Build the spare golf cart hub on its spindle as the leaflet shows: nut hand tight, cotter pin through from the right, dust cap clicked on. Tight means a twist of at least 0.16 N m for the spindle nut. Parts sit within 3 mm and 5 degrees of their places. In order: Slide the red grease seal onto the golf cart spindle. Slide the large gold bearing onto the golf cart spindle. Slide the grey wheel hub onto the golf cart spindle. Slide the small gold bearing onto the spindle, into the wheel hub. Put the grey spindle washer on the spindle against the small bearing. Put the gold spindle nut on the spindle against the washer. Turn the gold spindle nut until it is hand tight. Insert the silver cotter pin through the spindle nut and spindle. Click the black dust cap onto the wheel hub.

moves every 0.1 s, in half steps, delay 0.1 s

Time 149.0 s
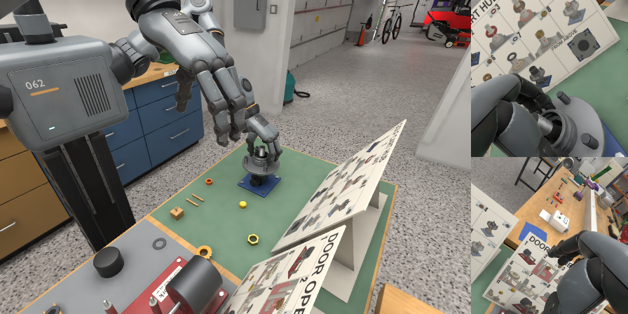C536 R487539328500600500578500437096t517487622i529606624m506607625r482607621e392523308 L519612406500600500418500558052t516489624i527420624m506421625r486458556e466517491

Lt500502500i500498500m500498500
Lt500506500i501495500m500495500r500501502
L500500500t501509500i501489500m500489500r500501505
Lt501512500i501487500m500485500r500501505
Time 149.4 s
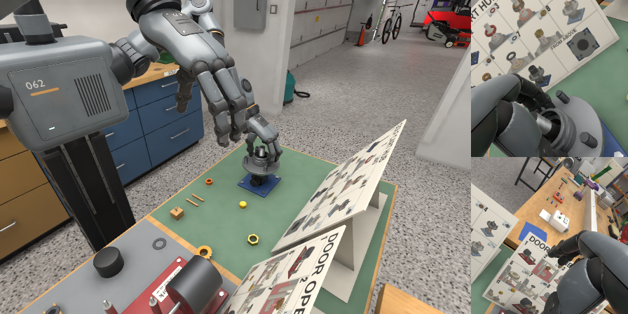C536 R487539327500600500578500437096t517487622i529606623m506607625r482607621e392523308 L518613406500600500418500558057t516491624i527417624m506418625r487458557e466517491

Lt501511500i502484500m500483500r500501506
Lt501511500i501488500m500484500r500501505
Lt500509499r500501505
Lt500508498i500496499
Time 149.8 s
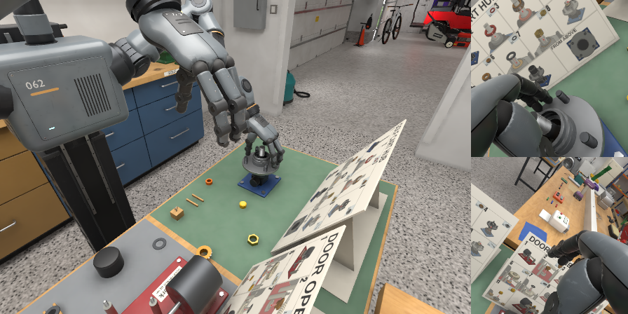C536 R487539327500600500578500437096t517487622i529606623m506607625r482607621e392523308 L519613406500600500418500558090t517505624i529398625m506399625r487460564e466517491

Li500497499
hold
L500486500
L502460501
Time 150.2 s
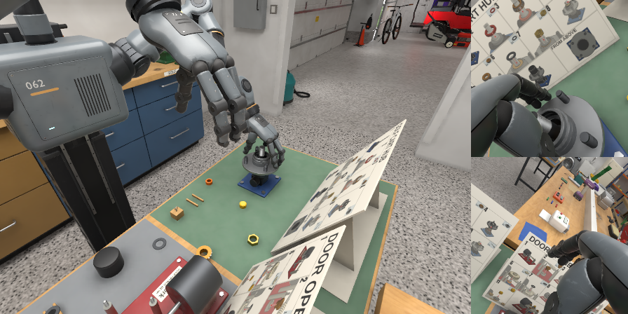C536 R487539327500600500578500437096t517487622i529606624m506607625r482607621e392523308 L519613406500600500418500558096t517513622i529394624m506393625r487460567e466517491

L502436501
L497420501e483564560
L497418501e487570549
L497428501e492544527
